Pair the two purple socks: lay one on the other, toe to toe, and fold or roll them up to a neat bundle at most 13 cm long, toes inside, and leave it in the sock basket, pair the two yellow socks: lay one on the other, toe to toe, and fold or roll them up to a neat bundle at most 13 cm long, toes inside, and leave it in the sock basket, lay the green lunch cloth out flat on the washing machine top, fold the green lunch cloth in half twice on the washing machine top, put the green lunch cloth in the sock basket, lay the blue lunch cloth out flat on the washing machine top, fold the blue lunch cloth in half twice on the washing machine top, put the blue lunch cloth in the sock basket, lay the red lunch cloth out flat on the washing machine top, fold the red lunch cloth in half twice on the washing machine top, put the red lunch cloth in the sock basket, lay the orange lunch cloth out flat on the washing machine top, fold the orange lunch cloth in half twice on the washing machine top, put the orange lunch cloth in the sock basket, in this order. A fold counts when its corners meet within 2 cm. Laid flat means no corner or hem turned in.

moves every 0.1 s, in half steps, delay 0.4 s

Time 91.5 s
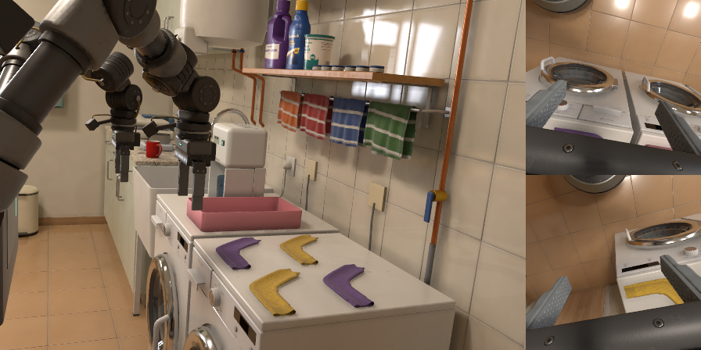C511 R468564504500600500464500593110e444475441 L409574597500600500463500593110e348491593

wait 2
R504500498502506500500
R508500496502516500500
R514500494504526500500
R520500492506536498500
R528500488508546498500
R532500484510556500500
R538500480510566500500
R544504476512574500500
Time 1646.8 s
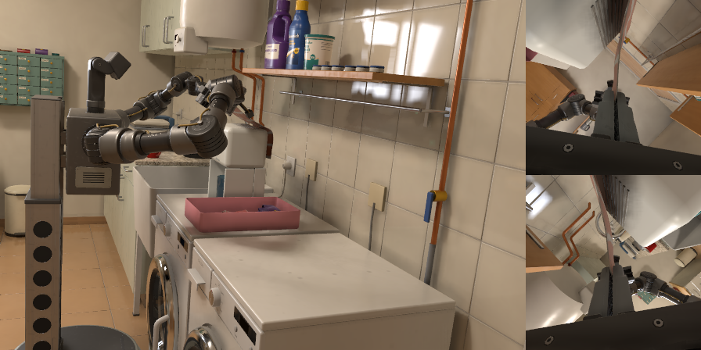C511 R473527746497526597451584476002e463544628 L459526784559526424553416513002e374541870

R474510488496506520500 L472508494490494518500
R482506492496504514500 L480506496494496512500
R492502494
L496500500
R500500498 L498498502500500502500
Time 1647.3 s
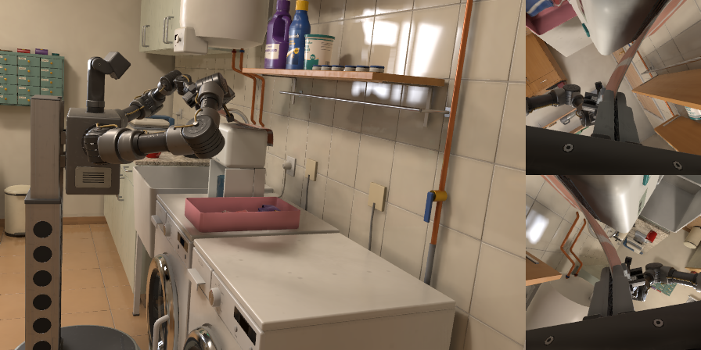C511 R462529742497530595429566477002e461544624 L448529780559530425570434528002e369540872

hold
R500500498
hold
hold
hold
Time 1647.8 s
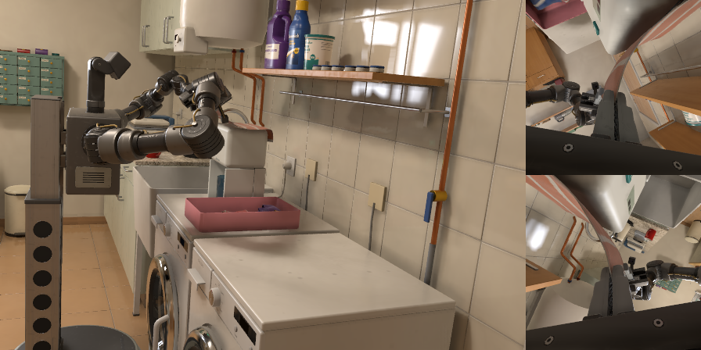C511 R459530741496531595424561477002e461544624 L445530779558531425573439531002e368540872

hold
hold
hold
hold
B497500500
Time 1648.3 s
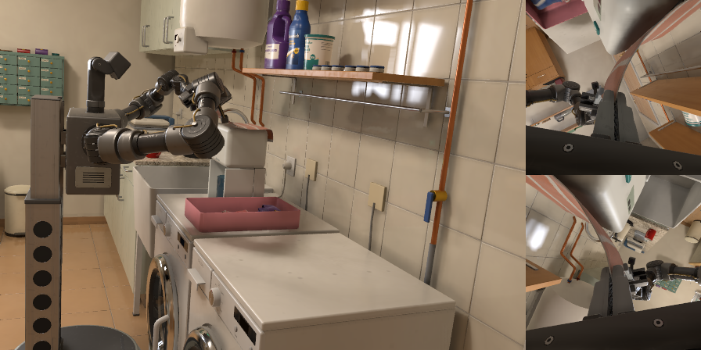C511 R459530741496531595425561477002e461544623 L445530779558531425573439531002e368540872

B487500500
B473500500
B460500499
B449500499
B442500499
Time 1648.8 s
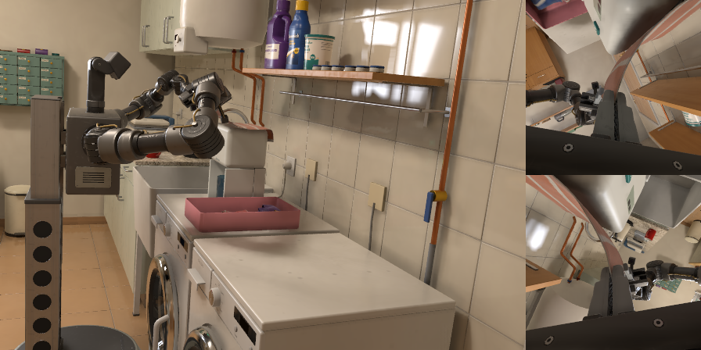C511 R459530741496531595424561477002e459544623 L445530779558531425573439531002e366540871

B438500499
L500500502 B438500499
B441500499
B448500499
B459500499
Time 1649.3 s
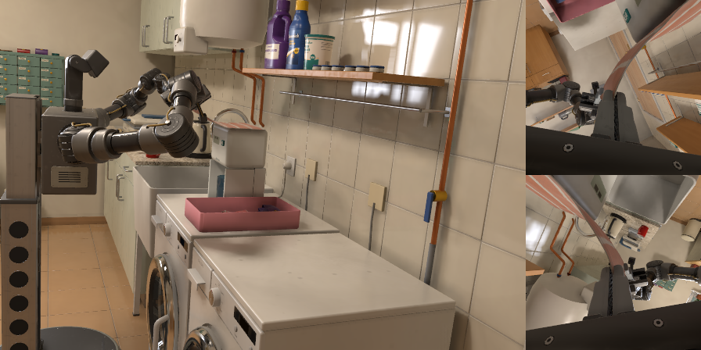C511 R435530733496531595425562477002e433544614 L421530771558531425573439531002e341540863

B470500500
B485500500
B496500497
B501500490
B501500480
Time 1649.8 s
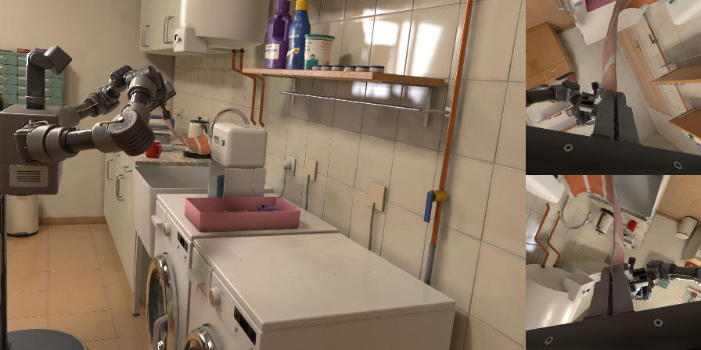C511 R408529723497531595425562478002e409544606 L395529761558531425573439531002e318540855

B500500470
R496498492 L496496496 B500500460
B500500451
B500500444
R504500496500502502500 B500500437
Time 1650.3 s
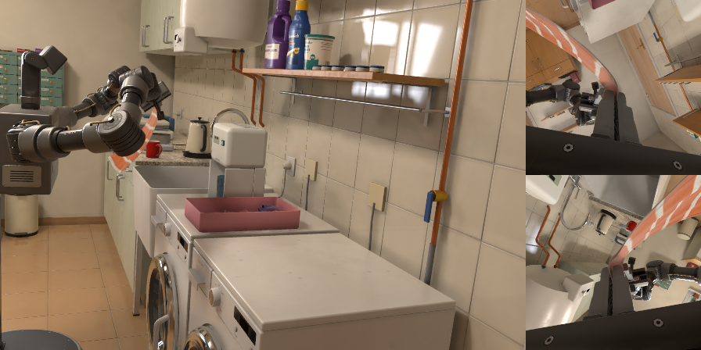C511 R409530719500531595423561480002e403544599 L396530757555531422574439528002e325540853

B500500430
L498498498 B500500425
B500500422
R500500496 B500500419
B500500417
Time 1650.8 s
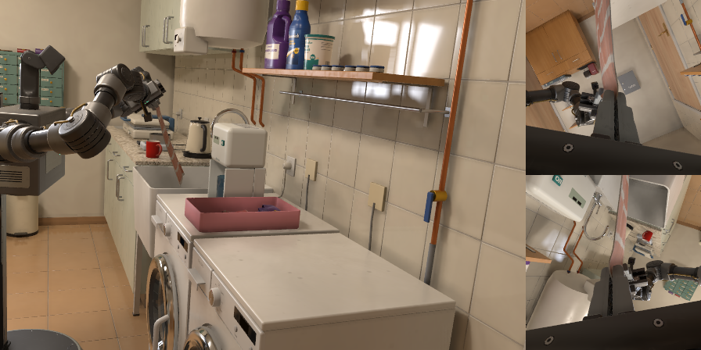C511 R409530694520531593421561497002e378544576 L405530734538531413578439513002e357540841

B500500418
B500500419
B500500421
B500500424
B500500428
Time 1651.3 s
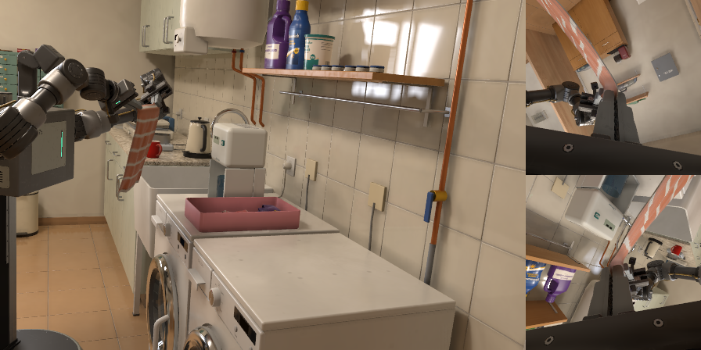C511 R402530658546531583423561520002e337544555 L409530698511531406579439489002e395539814

B500500435
B500500441
B500500449
R500500502 L502498504 B500500457
B500500466
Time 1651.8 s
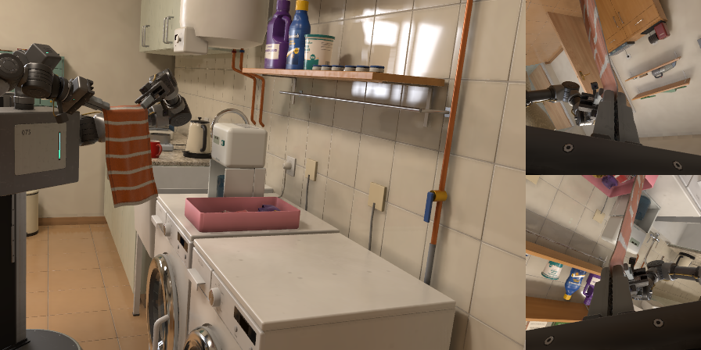C511 R385530628568531567432561541002e296544547 L403530664485531406573439468002e421539781

R502500502 L502500506 B500500475
B500500485
R502498502 L502498506
L504498504 B500500499
B500500498
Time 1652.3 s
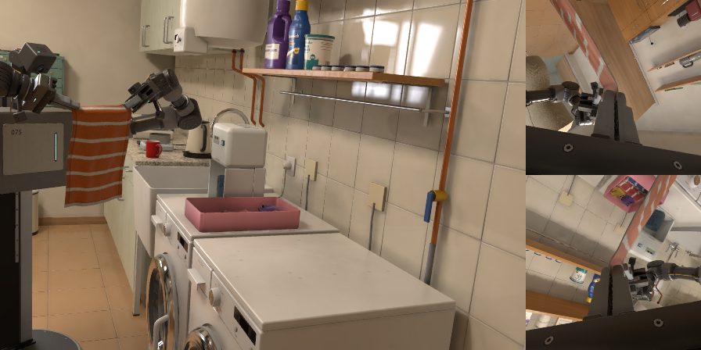C511 R372530613577531556439561551002e275544547 L396530646470531410567439457002e430539762

L502500502500500500500 B500500496
B500500494
B500500492
B500500490
B500500489
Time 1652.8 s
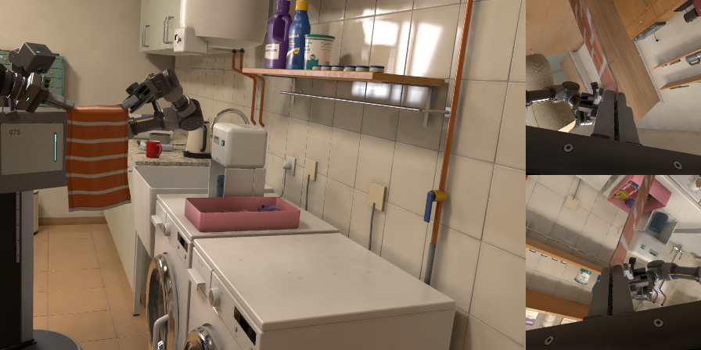C511 R370530612579531553441561553002e271544548 L395530644467531411565439455002e432540758

B500500488
B500500486
B500500485
B500500484
B500500484
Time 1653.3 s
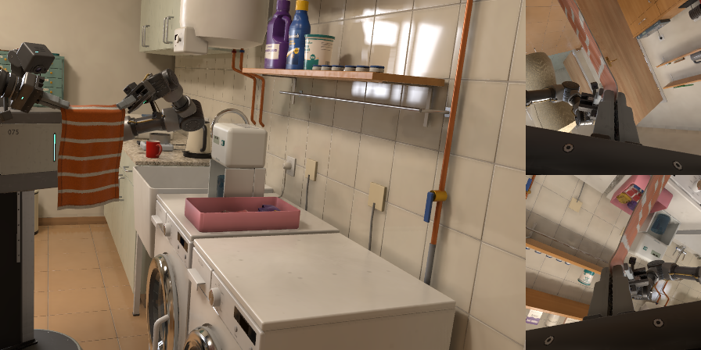C511 R367530609581531550442561555002e265544548 L393530640465531412564439453002e434540753

B500500483
B500500483
B500500482
B500500482
B500500482
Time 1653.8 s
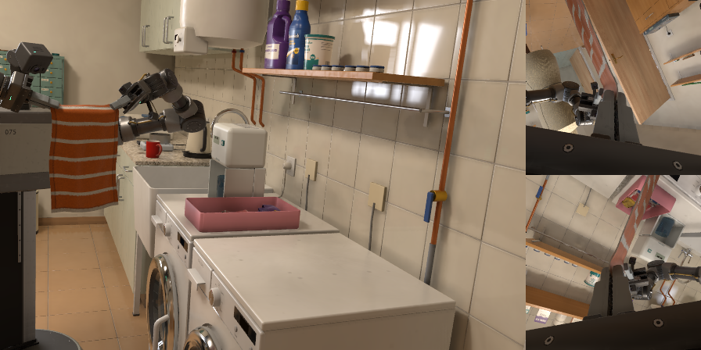C511 R361530604583531546446561558002e256544550 L389530634460531414561439449002e437540744

B500500482
B500500483
B500500483
B500500484
B500500485
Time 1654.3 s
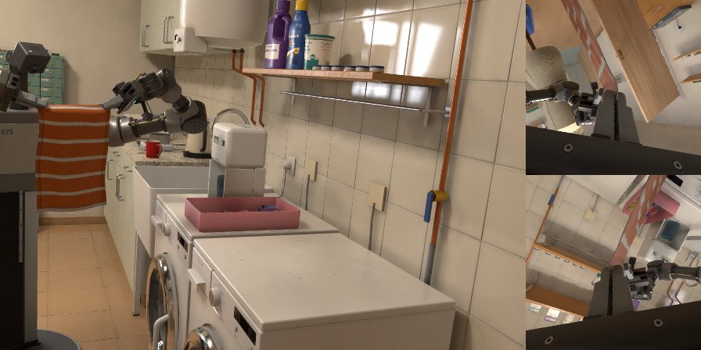C511 R355530600586531541449561561002e248544552 L385530628455531416558439446002e439540736

B500500486
B500500487
B500500488
B500500489
B500500491
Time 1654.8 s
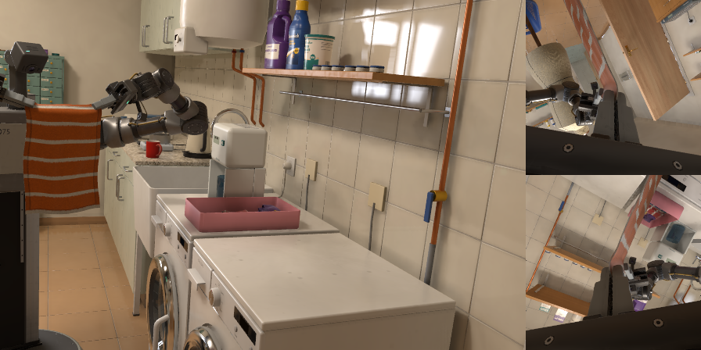C511 R349530596588531535453561564002e239544555 L380530622450531419555439442002e441540727

B500500493
B500500494
hold
B500500498
hold
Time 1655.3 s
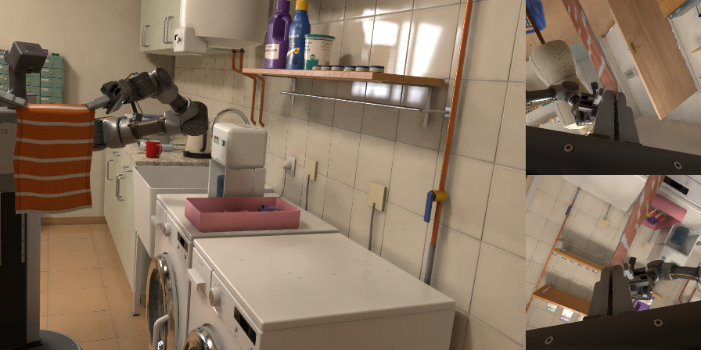C511 R344530593590531531456561566002e232544557 L376530618446531422552439440002e442540720

hold
B500500499
B500500498
B500500497
B500500497
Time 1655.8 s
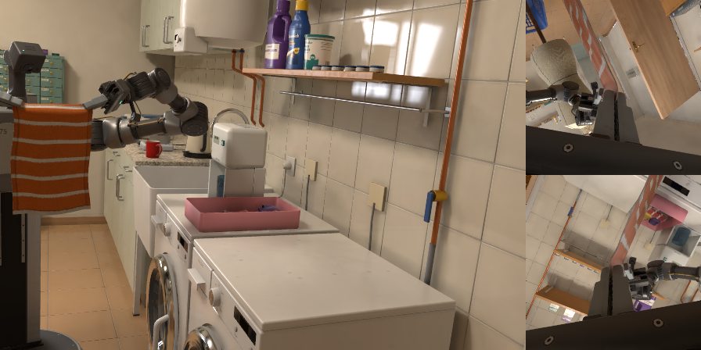C511 R343530593590531530457561566002e231544558 L376530617445531422551439439002e442540718

B500500497
B500500496
B500500495
B500500494
B500500494
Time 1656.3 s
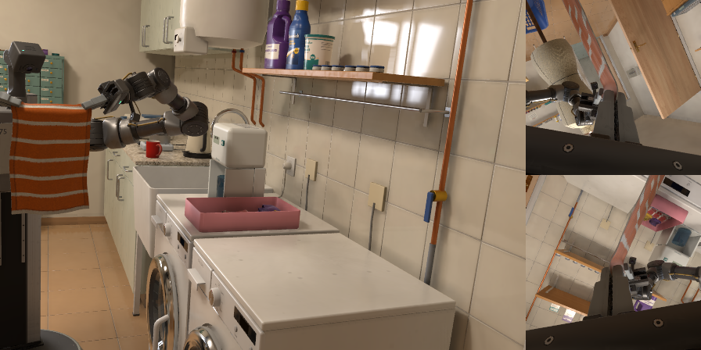C511 R342530592590531530457561567002e230544558 L375530617445531423551439439002e442540717

B500500494
B500500494
B500500493
B500500492
B500500492
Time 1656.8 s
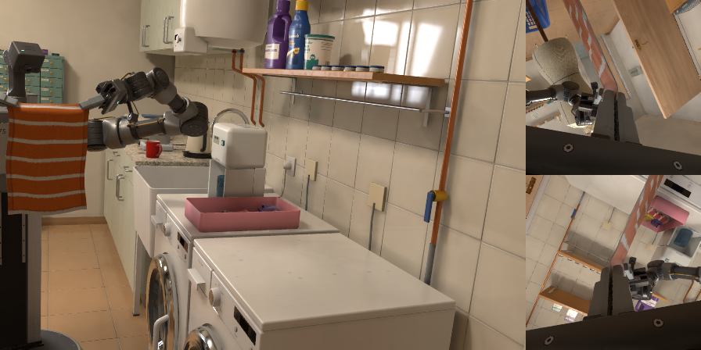C511 R340530591591531528458561568002e227544559 L373530615443531424550439438002e443540714

B500500492
B500500492
B500500491
B500500491
B500500491
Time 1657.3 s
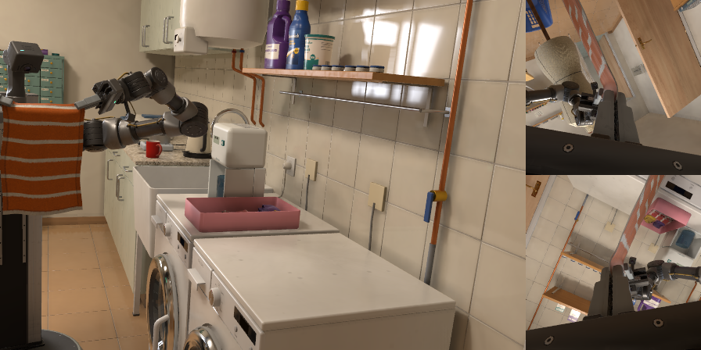C511 R337530590592531526460561569002e224544561 L371530613441531425548439437002e443540710

B500500491
R500500500 L500500500 B500500501
B500500514
B500500523
hold
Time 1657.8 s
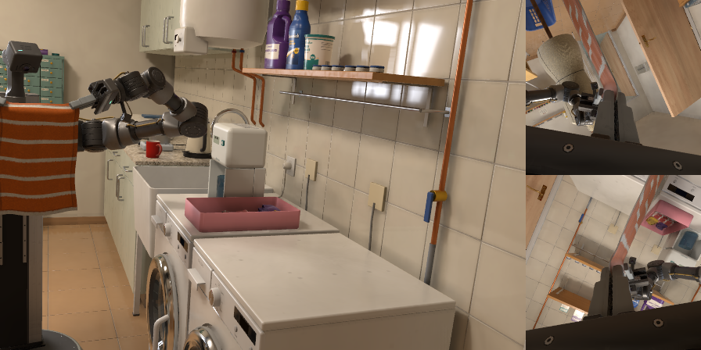C511 R334530589592531523462561570002e219544563 L368530610439531427546439435002e443540705

hold
hold
L494498498
hold
hold
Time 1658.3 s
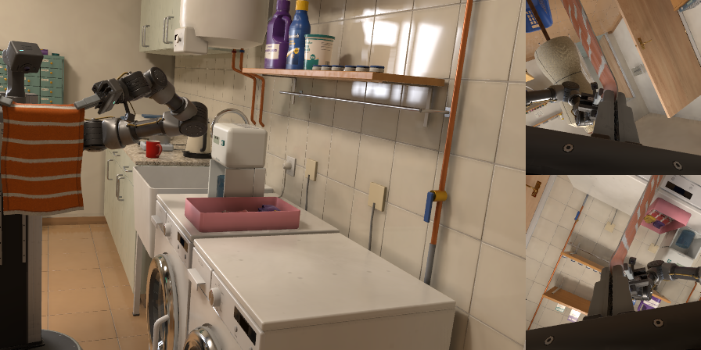C511 R339530591591531526460561568002e225544560 L372530613442531425549439437002e443540711

hold
hold
hold
hold
hold
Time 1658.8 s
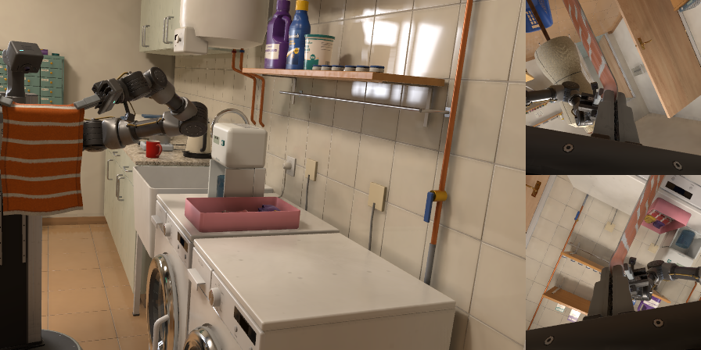C511 R338530590591531526460561568002e224544560 L372530613441531425548439437002e443540711

hold
hold
hold
hold
B500500506
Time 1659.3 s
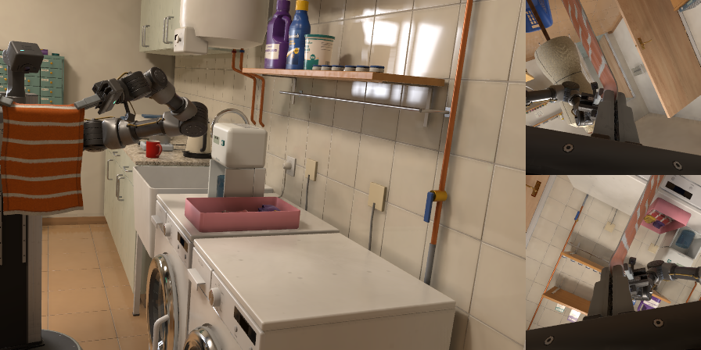C511 R338530590591531526460561568002e224544560 L371530613441531425548439437002e443540711

B500500521
R502500502 B500500537
B500500543
B500500536
B500500519
B503500505
